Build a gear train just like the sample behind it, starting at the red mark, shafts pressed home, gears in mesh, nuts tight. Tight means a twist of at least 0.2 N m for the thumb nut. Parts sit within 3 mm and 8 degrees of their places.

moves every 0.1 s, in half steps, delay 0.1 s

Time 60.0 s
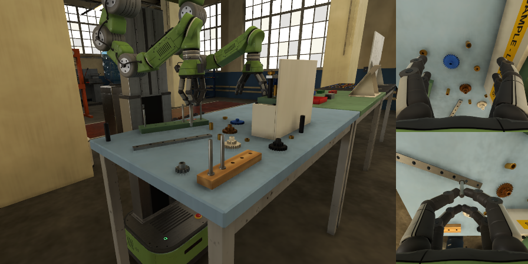C516 R494529460501600499569500572004t519490646i518510646m482505645r482494645e431494491 L567529518499600500571500430126t518574647i518426647m482426647r482574647e506492558

R459504596
R457506595
R456510597
R457514595
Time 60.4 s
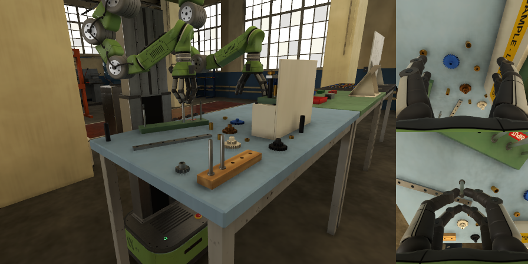C516 R486530478501600499569500572004t519490646i518510646m482505645r482494645e417496496 L567529518499600500571500430126t518574647i518426647m482426647r482574647e506492558

R457516592
R460516585
R464514573
R473510557
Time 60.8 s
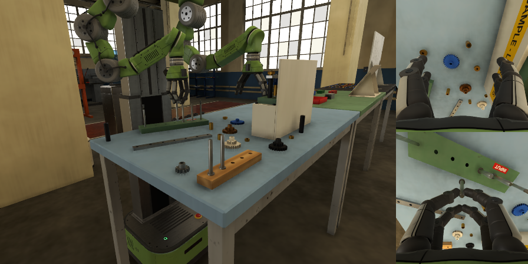C516 R478533497501600499569500572004t519490646i518510646m482505645r482494645e407499491 L567528518499600500571500430126t518574647i518426647m482426647r482574647e506492558

R479508542
R488504526
R493502512
hold
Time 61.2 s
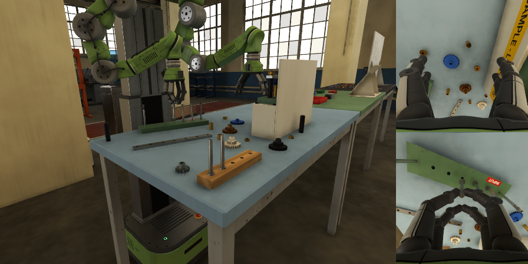C516 R475534501500600500569500572004t519490646i518510646m482505645r482494645e405499488 L567529518500600500571500430126t518574647i518426647m482426647r482574647e506492558

hold
hold
hold
hold
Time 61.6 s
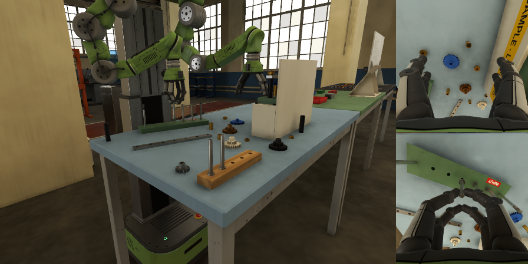C516 R475534501500600500569500572004t519490646i518510646m482505645r482494645e405499488 L567528518500600500571500430126t518574647i518426647m482426647r482574647e506492558

R500500500
hold
hold
hold
R498502503
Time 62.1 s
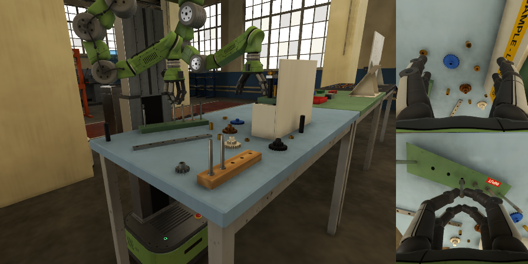C516 R476534501500600500569500572004t519490646i518510646m482505645r482494645e405499488 L567529518500600500571500430126t518574647i518426647m482426647r482574647e506492558

R496504505497500500500
R496506505e496496495
R498506503
R499506502
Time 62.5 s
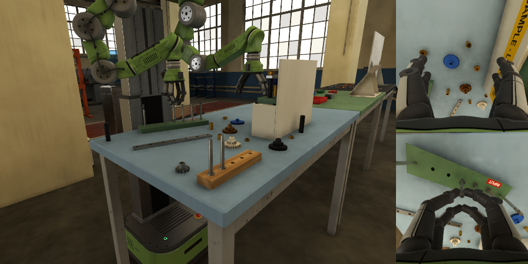C516 R475535502500600499569501572004t519490646i518510646m482505645r482494645e405499488 L567528518500600500571500430126t518574647i518426647m482426647r482574647e506492558

R500506500
R500504500
R499504502
hold
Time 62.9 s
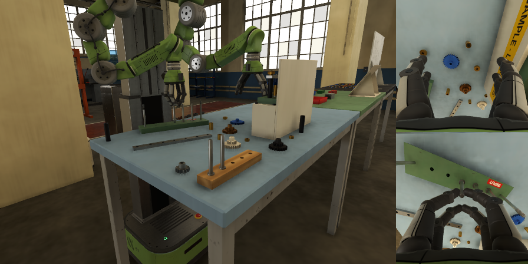C516 R475537502500600499569501572004t519490646i518510646m482505645r482494645e405500488 L567528518500600500571500430126t518574647i518426647m482426647r482574647e506492558

hold
hold
R497504500
R497508500
R499510502
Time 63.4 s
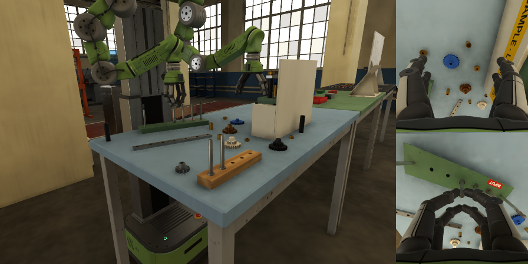C516 R475537502500600499569501572004t519490646i518510646m482505645r482494645e405501488 L567528518500600500571500430126t518574647i518426647m482426647r482574647e506492558

R499510502
R497510500
R499508502
R500508500
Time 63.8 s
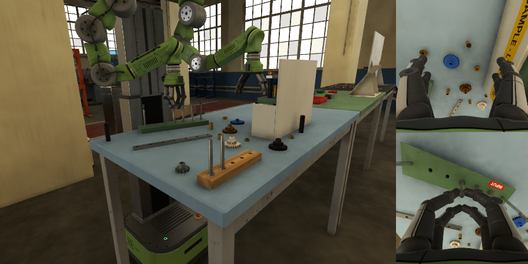C516 R475540502500600499569501572004t519490646i518510646m482505645r482494645e404502487 L567528518500600500571500430126t518574647i518426647m482426647r482574647e506492558

R500506500
R497504500
R497504500
hold
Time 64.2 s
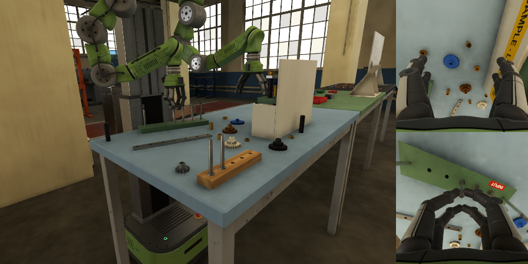C516 R475540502500600499569501572004t519490646i518510646m482505645r482494645e404503487 L567529518500600500571500430126t518574647i518426647m482426647r482574647e506492558

hold
R497500500t500510495i500486494m500487493r500513493
R497498500t500508496i500489496m500490495r500510495
Rt500507497i500491497m500492496r500508497
Rt500506498i500492497m500493497r500507497
R497498500t500505498i500493497m500494497r500506498
R497496500i500494498m500495498r500505498
R499494502t500504498
R499492502501500498500i500494498m500496498r500504498
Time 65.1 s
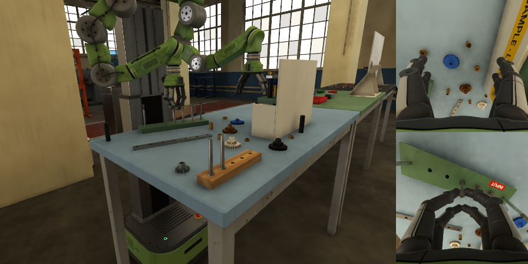C516 R475540502500600499569501572005t519490646i518511647m482506646r482493646e404502487 L567529518499600500571500430126t518574647i518426647m482426647r482574647e506492558

R500492500
R500494500t500503499
Ri500494498r500504499
Rm500496499
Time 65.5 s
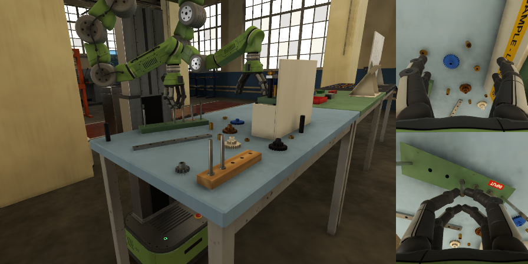C516 R475539502501600500569500572006t519489646i518511647m482506646r482493646e404502488 L567528518500600500571500430126t518574647i518426647m482426647r482574647e506492558

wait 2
Rt500502499i500497499m500498499r500502499
Rt500501500i500500499m500500499r500500499
Rt500499500i500501500m500501500r500499500
Rt500498500i500502500m500502500r500498500
Rt500497500i500502500m500502500r500497500
Rt500497500i500503500m500503500r500497500
Rt500494500i500506500m500509500r500491500
Rt500496500i500505500
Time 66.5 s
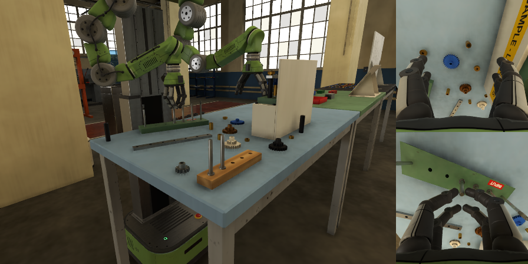C516 R475539502501600500569500572014t519485647i518515647m482510646r482489646e404502488 L567529518500600500571500430126t518574647i518426647m482426647r482574647e506492558

Ri500503500m500507501
Rr500497501
R499492502
R499480502m500501500
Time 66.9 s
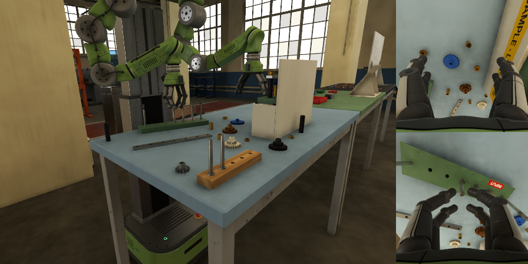C516 R475538502501600500569500572020t519482647i518518647m482517647r482482646e404502488 L567528518500600500571500430126t518574647i518426647m482426647r482574647e506492558

R500468497
R502456487500502503500
R509462464
R517482436500500500500
